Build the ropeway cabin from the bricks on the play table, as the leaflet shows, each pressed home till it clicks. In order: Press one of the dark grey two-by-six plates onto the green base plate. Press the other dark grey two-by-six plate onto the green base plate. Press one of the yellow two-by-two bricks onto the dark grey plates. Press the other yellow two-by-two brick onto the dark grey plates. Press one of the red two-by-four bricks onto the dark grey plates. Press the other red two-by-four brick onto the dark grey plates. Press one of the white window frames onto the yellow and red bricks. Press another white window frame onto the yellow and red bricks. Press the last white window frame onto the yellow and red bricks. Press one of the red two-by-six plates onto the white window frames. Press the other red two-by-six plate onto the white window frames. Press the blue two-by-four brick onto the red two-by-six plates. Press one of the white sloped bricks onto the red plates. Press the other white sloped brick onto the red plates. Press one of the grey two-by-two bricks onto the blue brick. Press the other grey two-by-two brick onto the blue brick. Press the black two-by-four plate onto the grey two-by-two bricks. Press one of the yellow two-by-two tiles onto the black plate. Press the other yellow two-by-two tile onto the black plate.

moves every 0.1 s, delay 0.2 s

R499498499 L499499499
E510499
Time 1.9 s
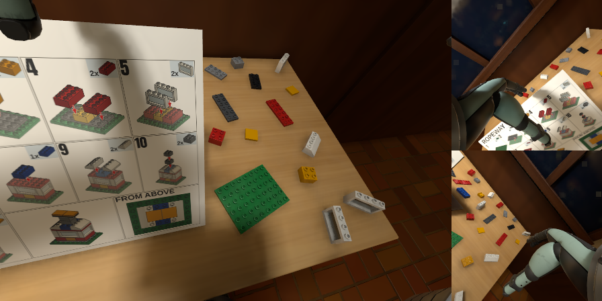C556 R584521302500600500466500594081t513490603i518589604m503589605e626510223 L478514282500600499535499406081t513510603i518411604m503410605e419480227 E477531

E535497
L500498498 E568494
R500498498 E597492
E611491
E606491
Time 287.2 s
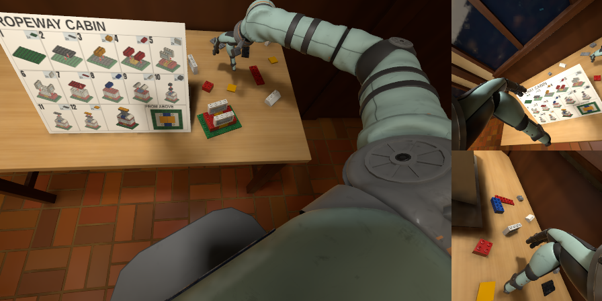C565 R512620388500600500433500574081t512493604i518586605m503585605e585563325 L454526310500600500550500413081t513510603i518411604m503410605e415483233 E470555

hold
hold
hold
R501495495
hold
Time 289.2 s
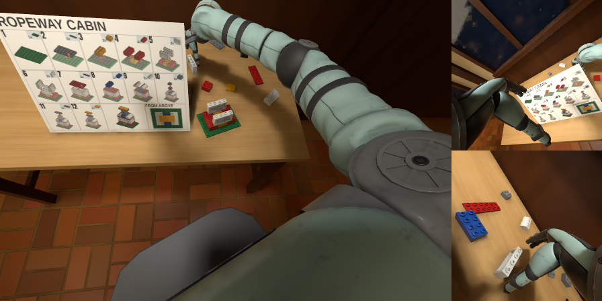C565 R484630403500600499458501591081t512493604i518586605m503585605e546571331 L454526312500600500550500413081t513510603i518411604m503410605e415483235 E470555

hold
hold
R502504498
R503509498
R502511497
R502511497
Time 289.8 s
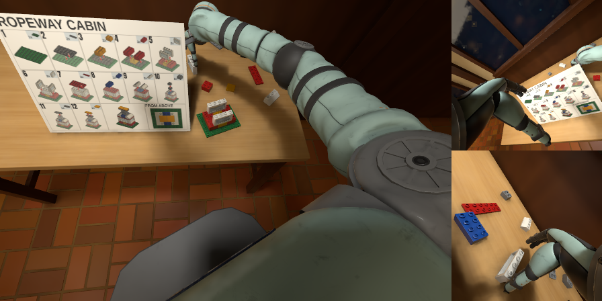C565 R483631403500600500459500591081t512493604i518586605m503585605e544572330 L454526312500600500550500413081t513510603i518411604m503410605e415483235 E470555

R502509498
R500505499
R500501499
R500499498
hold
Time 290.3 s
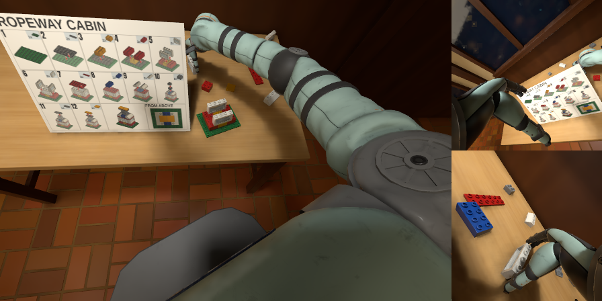C565 R484637403500600500459500591081t512493604i518586605m503585605e542575329 L454526312500600500550500413081t513510603i518411604m503410605e415483235 E470555

hold
Rt500503500i500497500m500498500
Rt500506500i500494500m500496500
Rm500496500
Rt500505500i500495500m500496500
Rt500505500i500495500m500495500
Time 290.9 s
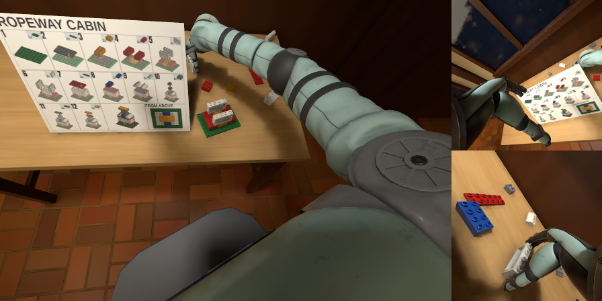C565 R484638403500600500459500591075t513496605i518583605m503584605e542575329 L453526312500600500550500413081t513510603i518411604m503410605e415483235 E470555

Rt500506500i500495500
Rt500505500i500495500m500495500
Rt500501500i500499500m500495500
Rm500495500
Rm500495500
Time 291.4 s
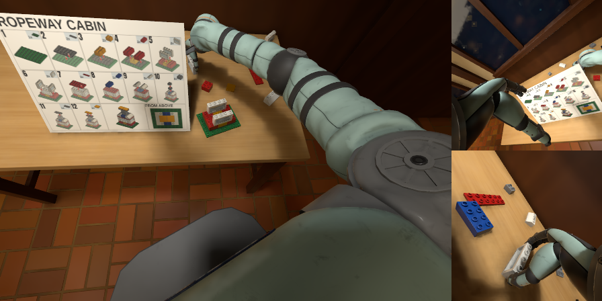C565 R484638403500600500459500591061t513502604i518576605m503577605e542575329 L453526312500600500550500413081t513510603i518411604m503410605e415483235 E470555

Rm500495500
Rm500495500
Rm500495500
Rm500495500
Rm500495500
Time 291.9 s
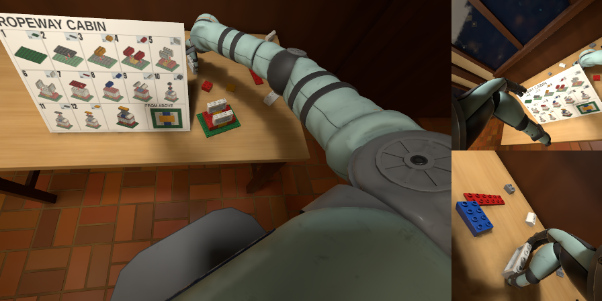C565 R484638403500600500459500591059t513502604i518576605m503570606e542575329 L454526312500600500550500413081t513510603i518411604m503410605e415483235 E470555

Rm500494500
Rm500494500
Rm500494500
Rm500494500
Rm500494499
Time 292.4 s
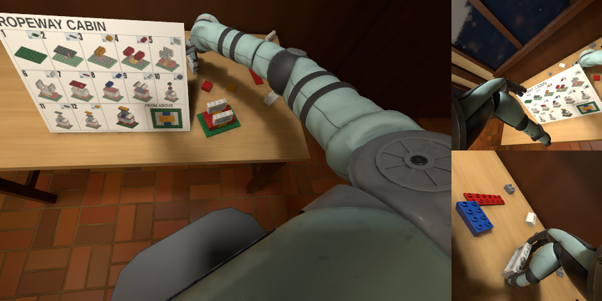C565 R484638403500600500459500591055t513502604i518576605m503562606e542575329 L454526312500600500550500413081t513510603i518411604m503410605e415483235 E470555

Rm500494499
Rm500494500
hold
Rm500495500
Rm500494500
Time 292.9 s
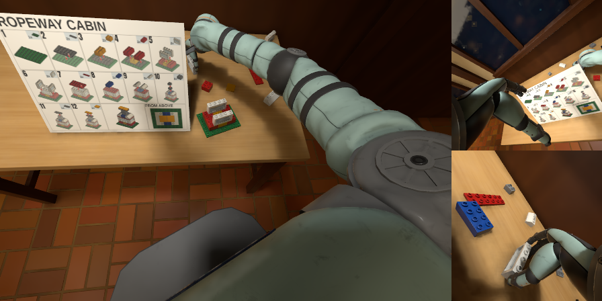C565 R484638403500600500459500591051t513502604i518576605m503553605e542575329 L454526312500600500550500413081t513510603i518411604m503410605e415483235 E470555

Rm500494500
Rm500494500
Rm500494499
Rt500505500i500497500m501499499
Rt500511500i500493500m501499498
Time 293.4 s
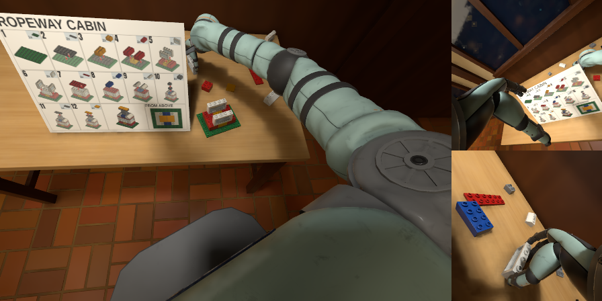C565 R484638403500600500459500591047t513502604i518576605m503546606e542575329 L454526312500600500550500413081t513510603i518411604m503410605e415483235 E470555

Rt501517500i500489500m501498498
Ri499489500
Rt501517499i499487500m500496499
hold
hold
R501493498i499486500m500499500
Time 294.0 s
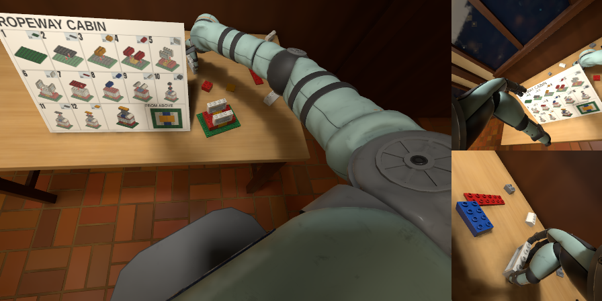C565 R484638403500600500459500591041t513505605i518576605m504542603e542575329 L453526312500600500550500413081t513510603i518411604m503410605e415483235 E470555

R502488498
R508484496
R515481494499500500500
R524479492
R531478489500501500500e540489503
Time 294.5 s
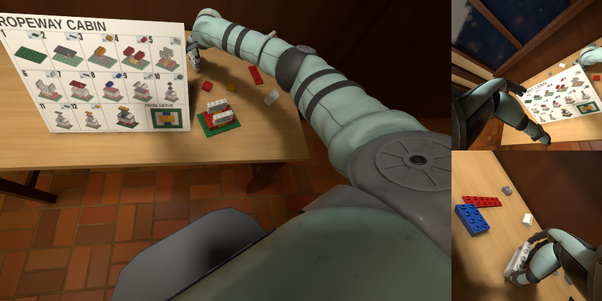C565 R486633403500600501459500591040t512506605i518576605m504541604e546574330 L454526312500600500550500413081t513510603i518411604m503410605e415483235 E470555

R536482485t502515499i499485499m500501500
R537488481
R533491475499501500500
R528493468
R522495461499501500500
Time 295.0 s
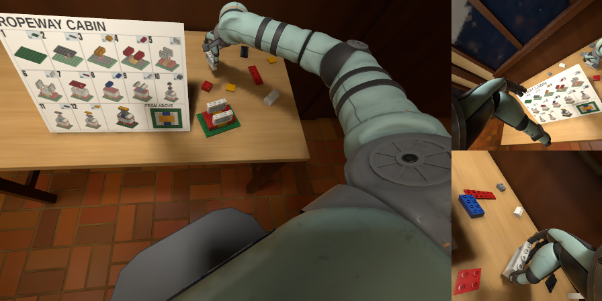C565 R503625395500600501460499592040t513506605i518576605m504541603e569568330 L453526312500600500550500413081t513510603i518411604m503410605e414483235 E470555

R518497456
R517498454499501500500
R517499453498501500500
R516500454498501501500
R515501456498501502500
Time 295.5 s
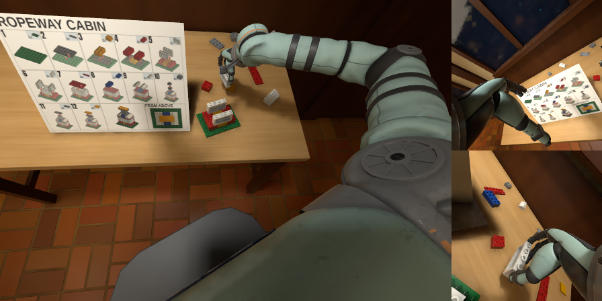C565 R515623373500600501462499592041t513506605i518576605m504541603e589564323 L453526312500600500550500413081t513510603i518411604m503410605e414484235 E470555

R512503461498501502500e517491489
R509504467498500503500t502515499i499486500m500501501
R506504477
R503503486498500502500
R501501493
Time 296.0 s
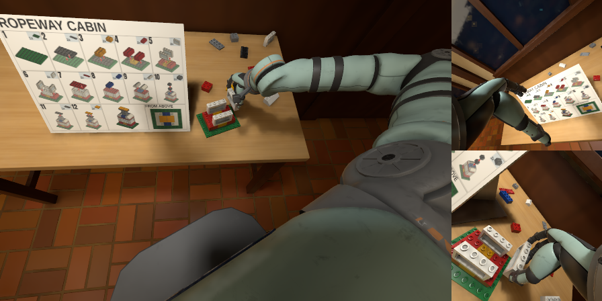C565 R521626353495600499463499593041t513506605i518576605m504542604e601559316 L453527312500600500550500413081t513510603i518411604m503410605e414484235 E470555

hold
R500498498
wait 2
R499500498
R498501497500499500500
R498501496
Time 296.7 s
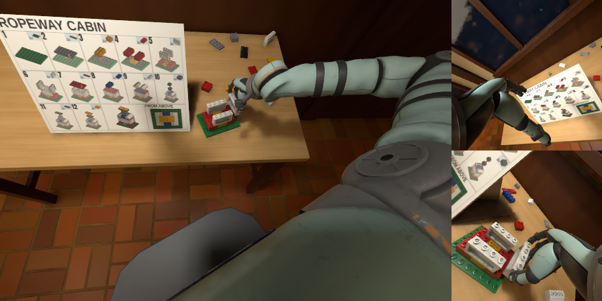C565 R522626350494600497463500593041t513506605i518577605m504542604e602559315 L453527312500600500550500413081t513510603i518411604m503410605e414484235 E470555

R497502496
R497502495500499501500
R497501495
R498500497
hold
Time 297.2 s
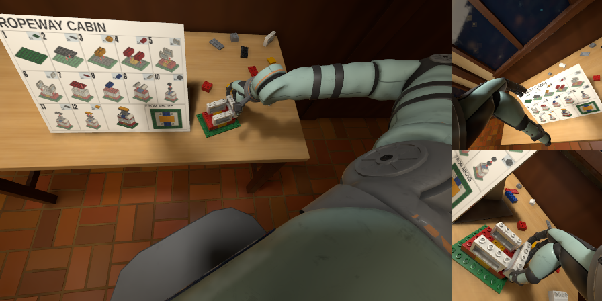C565 R521628349493600497462500592041t513506605i518577605m504542604e602561315 L453527312500600500550500413081t513510603i518411604m503410605e414484235 E470555

hold
hold
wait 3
R499499499499500501500
R498499499
hold
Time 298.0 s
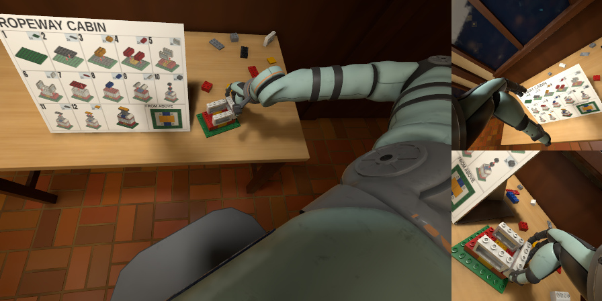C565 R520629348493600497461500592041t513506605i518577605m504542604e602561315 L453527312500600500550500413081t513510603i518411604m503410605e414484235 E470555

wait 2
Rt502514499i500485500m500501501
hold
R499499499501501499500
R499500499t500512499i499488500m500498498
Rt500507500i499491501m500499499
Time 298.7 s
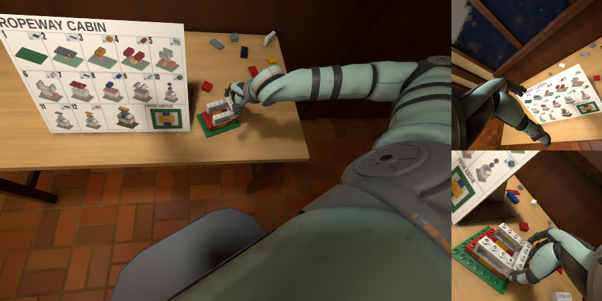C565 R520629348492600496461501592041t513506605i518576605m504543605e602562315 L453527312500600500550500413081t513510603i518411604m503410605e414484235 E470555

R500501498t499506500i499492500
R500501498t500506500
R500501498t500507500i500491500m500501501
R500502498t501509500i500490500
R500502499t501511500i500489501m500499500
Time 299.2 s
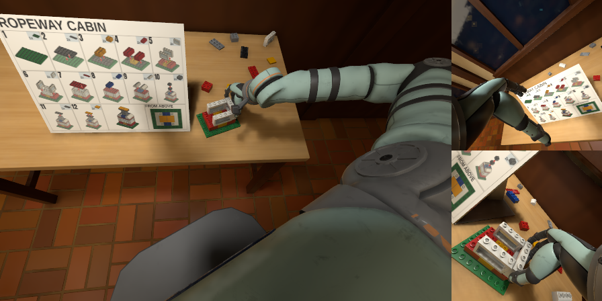C565 R520630349493600497462500593042t513505604i518577605m504542604e601563315 L453527312500600500550500413081t513510603i518411604m503410605e414484235 E470555

Rt501512500i499488501m500498499
Rt501513499i499487500m500498498
Rt501515499i499486500m500498498
hold
Rt501517499i500484500
R500502499t502521498i499481499m500498499
R500503499
R500504499t502522497i499480498m500497499
R500505499
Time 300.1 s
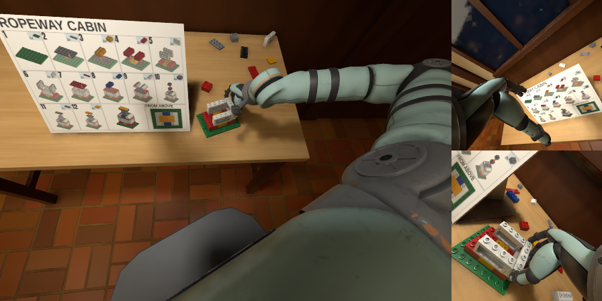C565 R519630349493600497462500593040t513506604i519576605m504540602e601563315 L453527312500600500550500413081t513510603i518411604m503410605e414484236 E470555

R500504499
R500504499
hold
R500505499
hold
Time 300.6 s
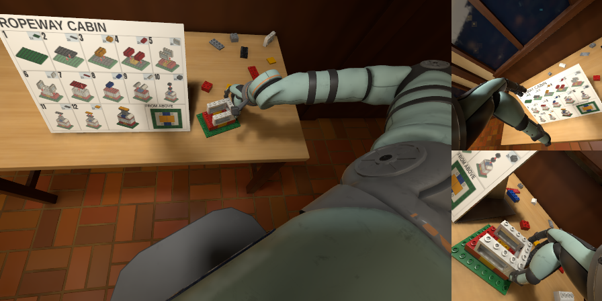C565 R519631349493600497462500593038t513506604i518576605m504537601e601564315 L453527312500600500550500413081t513510603i518411604m503410605e414484236 E470555

hold
R502502500t501517499i499485500
R503501500t500506500i500495500
R503500500t500499500i500501500m500501500
R504499501t499499500m500502500
Rt499498500i499501500m500503500
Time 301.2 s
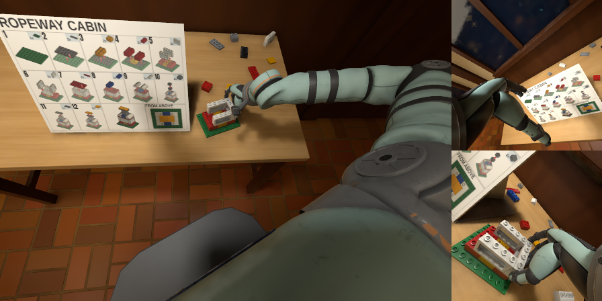C565 R520631349492600497462500593038t514506604i519577605m504537601e601564315 L453527312500600500550500413081t513510603i518411604m503410605e414484236 E470555

R501498499t499498500i499502500m500503500
Rt500495500i500505500m499508501
Rt500492500i500509500m499516502
R500494499t500488500i500509500m500527504
R500488499m500530504
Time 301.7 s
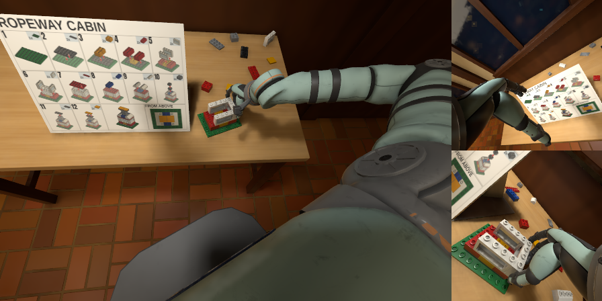C565 R521631349493600497462500593046t513503604i518581604m504541602e602563314 L453527312500600500550500413081t513510603i518411604m503410605e414484235 E470555

R500481499t500496500m501529502
R499478500t500501501m500519500
R499484500t500504501i499499501
Ri499498501m500504499
Rt500502500i500496501
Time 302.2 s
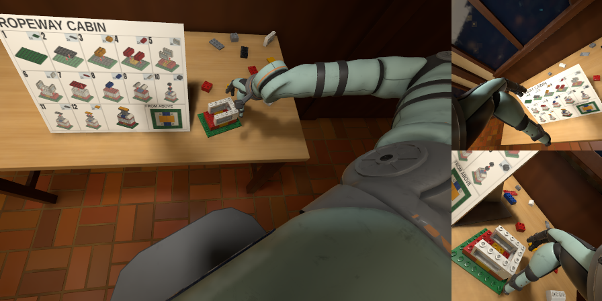C565 R521624349493600497462500593080t513492604i518590604m503580606e603558314 L453527312500600500550500413081t513510603i518411604m503410605e414484235 E470555

Ri500496501
hold
Ri500498500
hold
R499498500
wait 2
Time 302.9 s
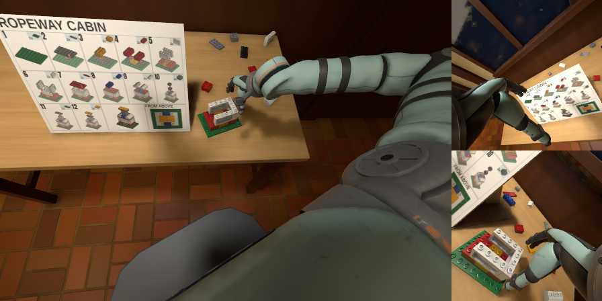C565 R521623349493600497462500593076t513495604i518583605m503584605e603557315 L453527312500600500550500413081t513510603i518411604m503410605e414484235 E470555

hold
R503498502501499500500t500506500i500494500m500494500
R507497507501498499500t500512500i500489500m500489500
R513497514501496498500t500512500i500488500m500488500
R519497522501495498500t500511500i500489500m500488500
R525496528501493498500t500501500i500499500m500498500
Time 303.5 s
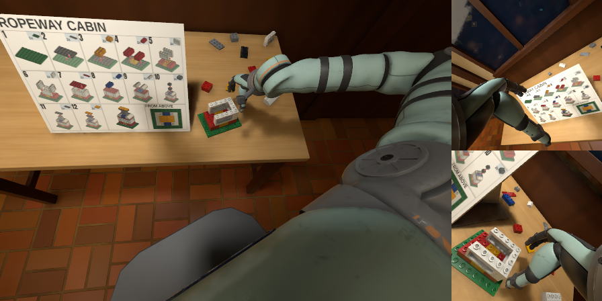C565 R522623351493600497461500592065t513500605i518578605m503579605e603556314 L453527312500600500550500413081t513510603i518411604m503410605e414484235 E470555

R528494531502492497500t500507500i500496500m500498500
R526493529502493497500t500502500m500498500
R522494525502495498500t500504500i500495500m500495500
R516496518502496499500t500504500i500495500m500495500
R510497510t500503500i500498500m500499500
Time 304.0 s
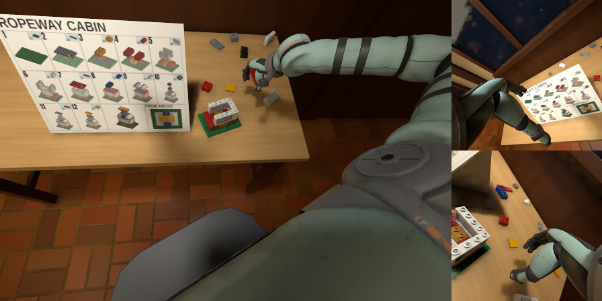C565 R535621367498600499449500586046t513511605i518568605m503570605e606548312 L453527312500600500550500413081t513510603i518411604m503410605e414484235 E470555

R505497504501499499500t500512498i500493499m500497499
Rt500501500i500499500m500499500
Rt500508499i500494499m500496500
Rt500496500i500502500m500499500
Rt500497500
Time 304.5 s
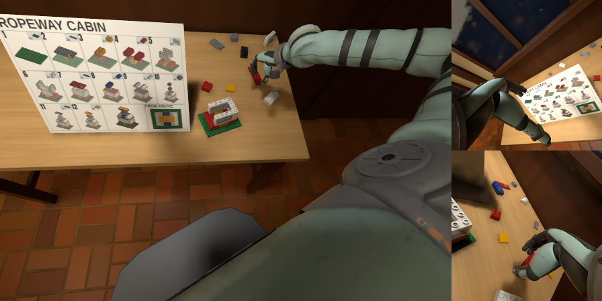C565 R540620373500600500446499584032t513519604i518561605m503565605e607546312 L453527312500600500550500413081t513510603i518411604m503410605e414484235 E470555

B499494504
B497482511
B496470519
B494460525
R504501501 B492451530
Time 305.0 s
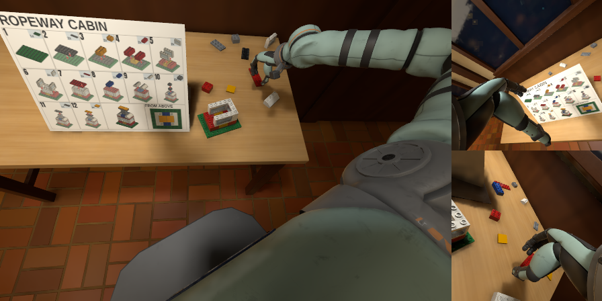C564 R541620373501600501446500584035t513516604i518563605m503563605e608546311 L453527312501600500550500413081t513510603i518411604m503410605e415484236 E470555

B492444535
B492440538
B491437539
B491438539
B491441537
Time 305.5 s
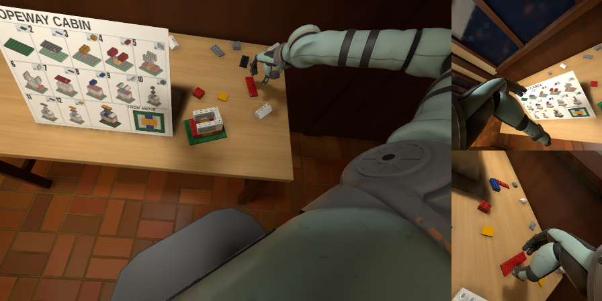C565 R540621373500600501446499584035t513516604i518563605m503563605e605546309 L453527312500600500550500413081t513510603i518411604m503410605e411484236 E470555

B492447533
B493455528
B495465522
B496476515
B498488508
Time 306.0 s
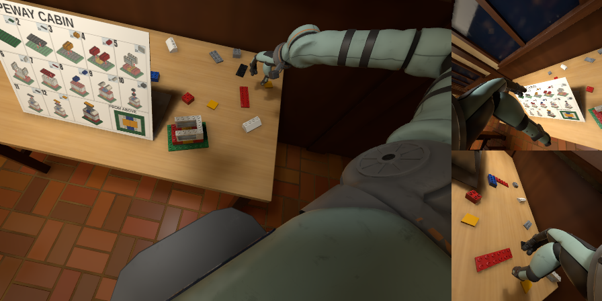C565 R539621372500600500446499584035t513516604i518563605m503564605e604546310 L452527312500600500550500413081t513510603i518411604m503410605e411484235 E470555

hold
hold
hold
hold
hold
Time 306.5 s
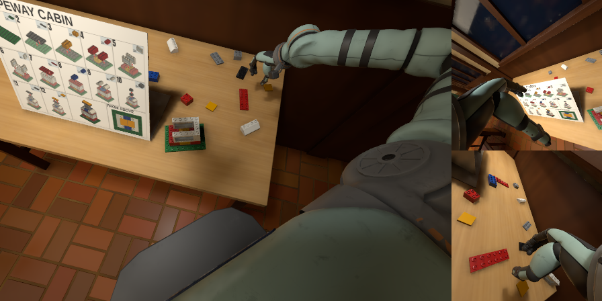C565 R540620373500600501446499584035t513516604i518563605m503564605e607546312 L453527312500600500550500413081t513510603i518411604m503410605e414484235 E470555

hold
hold
hold
R502499503
R506500508501500500500
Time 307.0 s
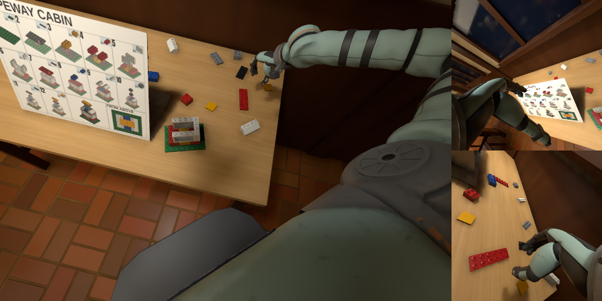C565 R540621373500600501446499584035t513516604i518563605m503564605e606546312 L453527312500600500550500413081t513510603i518411604m503410605e414484235 E470555

R510501516501500501500
R515503523502500501500
R518505529503500501500
R521505534503499502500
R523506536503499502500
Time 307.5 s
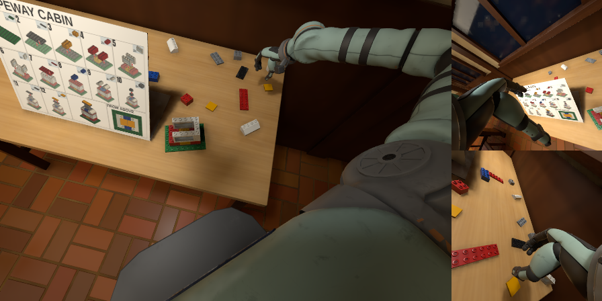C565 R546622382499600502446497584035t513515604i518563605m503564605e606547312 L453527312500600500550500413081t513510603i518411604m503410605e414484235 E470555

R525507537503500502500
R524507537504500501500
R522507536504500501500
R520506531503500501500
R517505526503500501500
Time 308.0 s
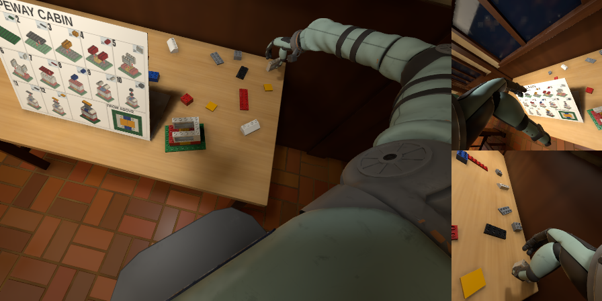C565 R558627403495600507445491583035t513515604i518563605m503564605e600557316 L453527312500600500550500413081t513510603i518411604m503410605e414484235 E470555

R512503518
R507502509
R503499503
R501498500
R500498499501500500500
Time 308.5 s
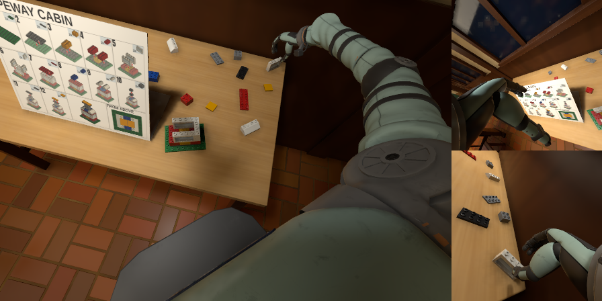C565 R566630414493599510445488582035t513515604i518563605m503564605e590569321 L453527312500600500550500413081t513510603i518411604m503410605e414484235 E470555

R499498498
hold
hold
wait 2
R500497498
R500497497
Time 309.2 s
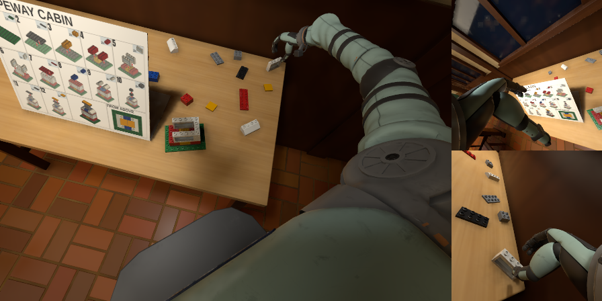C565 R566630414493599510445488582035t513515604i518563605m503564605e590569321 L453527312500600500550500413081t513510603i518411604m503410605e414484235 E470555

hold
R500497498
hold
hold
R498506498
R497515498
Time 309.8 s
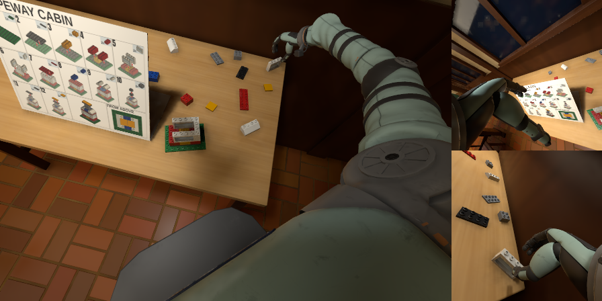C565 R566630414493599510445488582035t513515604i518563605m503564605e590569321 L453527312500600500550500413081t513510603i518411604m503410605e414484235 E470555

R497518498
R498516498
R500512498
R500508498
R499503497
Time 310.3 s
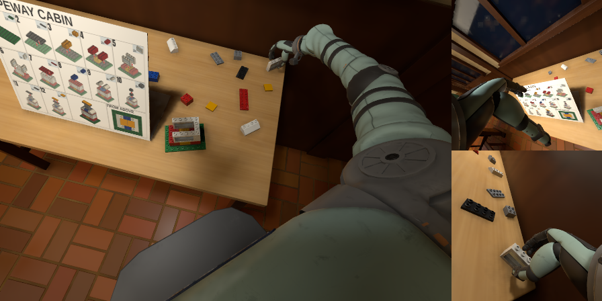C565 R565639413493599510445488582035t513515604i518563605m503564605e586574321 L453527312500600500550500413081t513510603i518411604m503410605e414484235 E470555

hold
hold
hold
R500498499t500505500i500496500m500496500
R500499500
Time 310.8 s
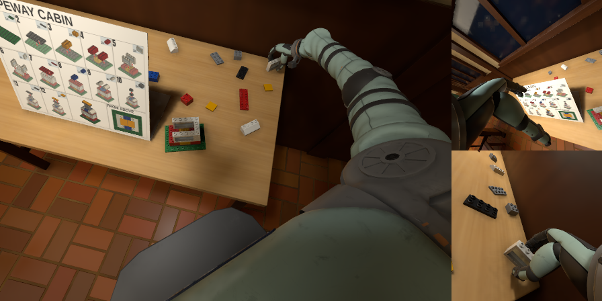C565 R565641413493599510445488582035t513515604i518563605m503564605e584576322 L453527312500600500550500413081t513510603i518411604m503410605e414484235 E470555

Ri500496500m500496500
Rt500503500i500496500m500496500
Rt500503500i500496500m500496500
Ri500496500m500496500
Rt500503500i500496500m500496500
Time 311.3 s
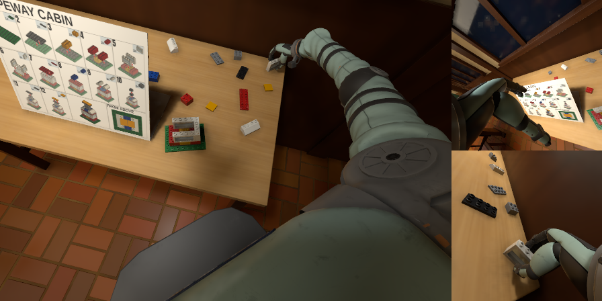C565 R565641414493599510445488582025t513521604i518558605m503558605e583576322 L453527312500600500550500413081t513510603i518411604m503410605e414484235 E470555

Rt500503500i500496500m500496500
Rt500503500i500496500m500496500
Rt499503500i500496500m500496500
Rt499503500i500496500m500496500
Rt500504500i500496500m500496500
Rt500504500i500496500m500496500
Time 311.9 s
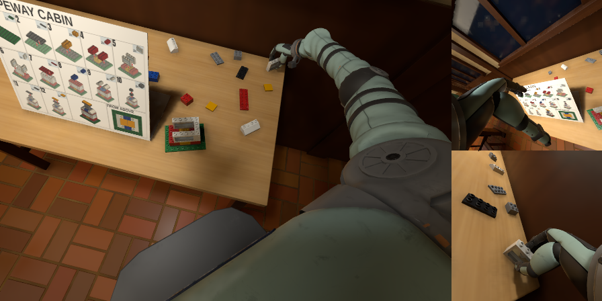C565 R565641414493599510445488582014t513525604i518552605m503552605e583576322 L453527312500600500550500413081t513510603i518411604m503410605e414484235 E470555

Rt500504500i500496500m500496500
Rt500504500i500496500m500496500
Rt500504500i500495500m500496500
Rt500504500m500496500
Rt500501500m500499500
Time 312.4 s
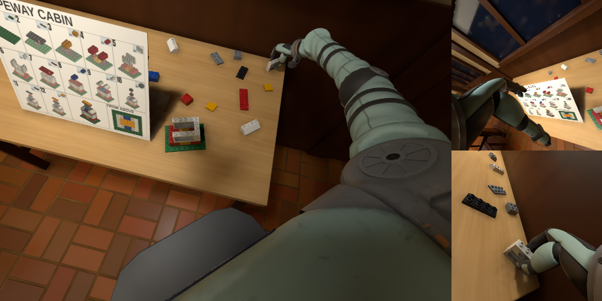C565 R565641414493599510445488582003t513530604i518546605m503546605e583576322 L453527312500600500550500413081t513510603i518411604m503410605e414484235 E470555

Rt500504498i500497498
Rt501509496i499494497m500499498
Rt501513495i499493497m500497498
Rt501511496
hold
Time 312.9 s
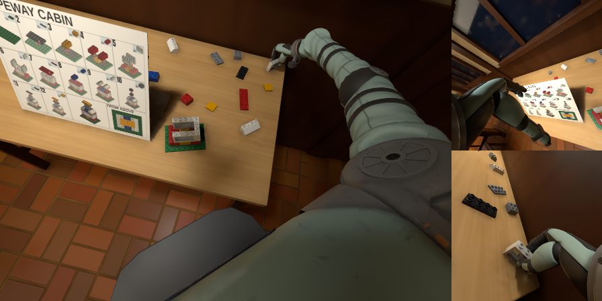C565 R565641414493599510445488582000t513532604i518543605m503544605e583576322 L453527312500600500550500413081t513510603i518411604m503410605e414484235 E470555

hold
hold
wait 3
R499492498
R498486497
R494480493500499500500
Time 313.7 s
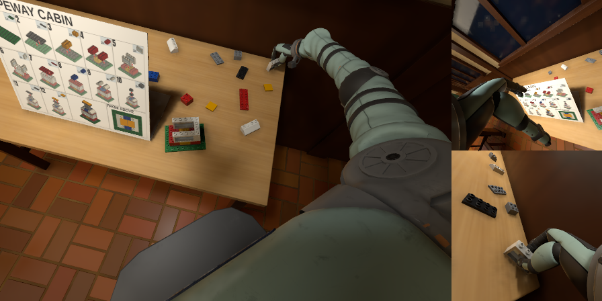C565 R565641414493599510445488582000t512533604i517543605m503544605e583576322 L453527312500600500550500413081t513510603i518411604m503410605e414484235 E470555

R489475488500497500500
R481475481499494500500
R474477475499492500500e520477494
R469483468499491500500
R466487464499489500500
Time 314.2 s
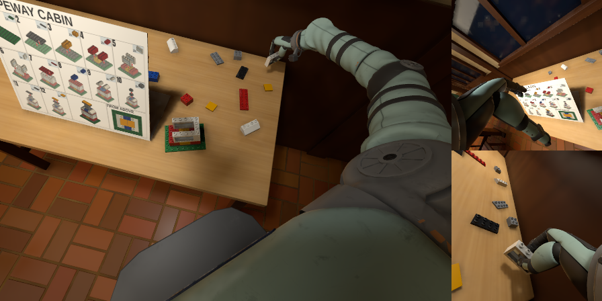C565 R559630408494599510440489579000t512533604i517543605m503544605e593569319 L453527312500600500550500413081t513510603i518411604m503410605e414484235 E470555

R465488464499488500500
R465488464498488500500
R466488464498488500500
R466489465499489500500
R465489466499489499500
